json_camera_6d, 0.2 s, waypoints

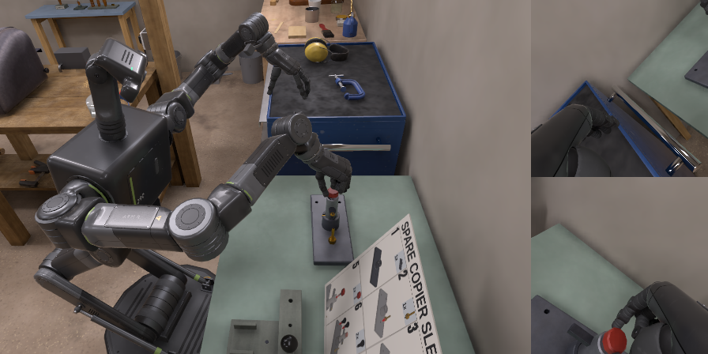R 176 34 962, 7 77 64, 100 -1 -9, 12, tips 6 28 124, 18 64 125, 6 45 69, -10 42 62, -21 41 55. L 70 -270 1196, 5 77 64, -95 -15 26, 96, tips 15 12 123, 21 -106 124, 4 -106 125, -13 -107 122, -28 -104 102. Base. Camera 1617, -6 -77 -64
{"right": {"position": [0.176, 0.034, 0.962], "rotation": [0.064, -0.641, 0.765, 0.996, -0.009, -0.091], "gripper": 0.012, "thumb": [0.006, 0.028, 0.124], "index": [0.018, 0.064, 0.125], "middle": [0.006, 0.045, 0.069], "ring": [-0.010, 0.042, 0.062], "little": [-0.021, 0.041, 0.055]}, "left": {"position": [0.070, -0.270, 1.196], "rotation": [-0.297, 0.620, -0.726, -0.953, -0.151, 0.262], "gripper": 0.096, "thumb": [0.015, 0.012, 0.123], "index": [0.021, -0.106, 0.124], "middle": [0.004, -0.106, 0.125], "ring": [-0.013, -0.107, 0.122], "little": [-0.028, -0.104, 0.102]}, "base": [0.000, 0.000, 0.000]}

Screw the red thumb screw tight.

{"right": {"position": [0.176, 0.035, 0.961], "rotation": [0.071, -0.640, 0.765, 0.996, -0.003, -0.095], "gripper": 0.000, "thumb": [0.017, 0.033, 0.123], "index": [0.016, 0.060, 0.124], "middle": [0.006, 0.045, 0.070], "ring": [-0.010, 0.042, 0.061], "little": [-0.021, 0.041, 0.055]}, "left": {"position": [0.070, -0.270, 1.196], "rotation": [-0.297, 0.622, -0.725, -0.953, -0.150, 0.262], "gripper": 0.096, "thumb": [0.015, 0.012, 0.123], "index": [0.021, -0.106, 0.124], "middle": [0.004, -0.106, 0.125], "ring": [-0.013, -0.107, 0.122], "little": [-0.028, -0.104, 0.102]}, "base": [0.000, 0.000, 0.000]}
